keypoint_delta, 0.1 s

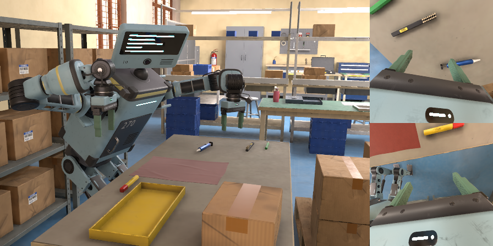R -273 279 1286, 0 100 0, -20 0 -98, 102. L 223 350 1712, -1 100 1, -81 0 -59, 91. Base. Camera 449, 0 19 98, 100 -1 0

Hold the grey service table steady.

R500531512486500498514500503 L530509504497500516507500482 B500500500
